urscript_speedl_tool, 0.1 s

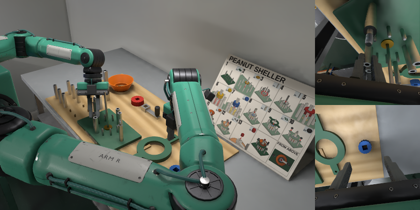R 72 574 677, 0 100 0, 62 0 -78, 70. L -232 634 913, 2 90 -44, 100 0 5, 15. Camera 723, 1 54 84, 100 -1 0

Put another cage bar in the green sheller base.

speedl(in_tool([0.000, 0.000, 0.000, 0.00, 0.00, 0.00]), a=5) # right
rq_move(93) # right
speedl(in_tool([0.003, 0.003, -0.001, 0.03, 0.01, -0.01]), a=5) # left
rq_move(188) # left
